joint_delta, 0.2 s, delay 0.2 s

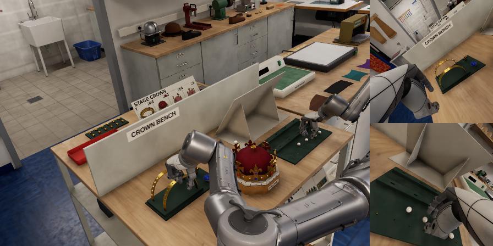R joints 83 80 -125 129 16 -52 117, 549 -343 906, 0 0 -100, 98 -20 0, 21, tips 15 32 135, 25 69 135, 6 69 136, -11 44 71. L joints 45 99 -47 129 67 -57 56, 568 424 1101, 0 0 -100, -100 0 0, 16, tips 15 -28 134, 17 -73 135, 7 -47 80, -11 -44 71. Torso joints 755. Base. Camera -81 898 1797, 68 -53 -50, -66 -74 -11

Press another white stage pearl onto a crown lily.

R499498501498500500500501t500500500i500500500m500500500r500500500 L500500500500500500500499t500500500i500500500m500500499r500500499 B500500500
